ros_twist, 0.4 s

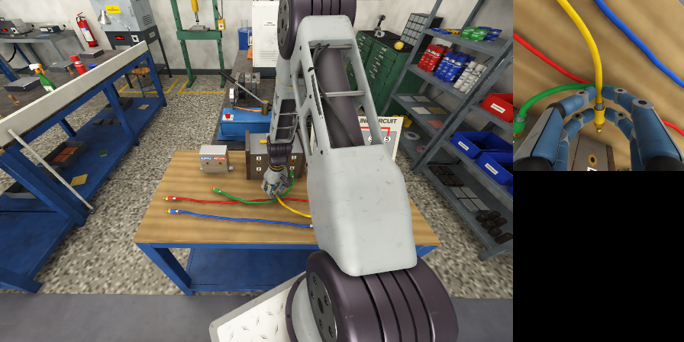R 630 -141 883, 0 1 -100, -14 99 1, 5, tips 18 -9 148, 18 12 147, -18 14 147, -18 -13 146. Base. Head -25 45. Camera 175 156 1547, 64 -30 -71, -42 -91 0

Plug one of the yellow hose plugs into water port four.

twist: {linear: {x: 0.072, y: -0.075, z: -0.011}, angular: {x: -0.01, y: 0.01, z: -1.01}}
gripper: {position: 0.000}
thumb: {thumb_x: 0.000, thumb_y: 0.000, thumb_z: 0.000}
index: {index_x: 0.000, index_y: 0.000, index_z: 0.000}
middle: {middle_x: 0.000, middle_y: 0.000, middle_z: 0.000}
ring: {ring_x: 0.000, ring_y: 0.000, ring_z: 0.000}
cmd_vel: {linear: {x: 0.000, y: 0.000}, angular: {z: 0.000}}
head: {pan: 0.00, tilt: 0.00}
